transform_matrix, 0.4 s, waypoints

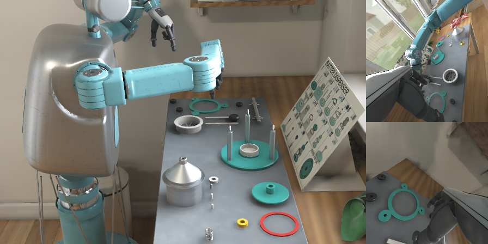R 539 140 104, 2 -1 -100, 46 89 0, 44, tips 15 6 122, 15 85 121, 6 44 74. L 366 225 272, 1 0 -100, -66 75 0, 54, tips 15 1 125, 15 -93 126, 7 -43 74. Base. Camera 112 -1586 865, 15 88 -45, 98 -19 -3
right matrix: -0.886 0.463 0.016 0.539 0.463 0.886 -0.008 0.140 -0.018 0.000 -1.000 0.104; gripper: 0.044; thumb: 0.015 0.006 0.122; index: 0.015 0.085 0.121; middle: 0.006 0.044 0.074
left matrix: -0.753 -0.658 0.010 0.366 -0.658 0.753 0.004 0.225 -0.010 -0.004 -1.000 0.272; gripper: 0.054; thumb: 0.015 0.001 0.125; index: 0.015 -0.093 0.126; middle: 0.007 -0.043 0.074
base: 0.000 0.000 0.000

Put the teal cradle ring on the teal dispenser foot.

right matrix: -0.807 0.590 0.003 0.504 0.590 0.807 0.002 0.154 -0.001 0.003 -1.000 0.053; gripper: 0.018; thumb: 0.017 0.026 0.106; index: 0.017 0.068 0.107; middle: 0.006 0.044 0.075
left matrix: -0.847 -0.532 -0.002 0.415 -0.532 0.847 -0.005 0.221 0.004 -0.003 -1.000 0.221; gripper: 0.031; thumb: 0.016 -0.016 0.107; index: 0.015 -0.077 0.107
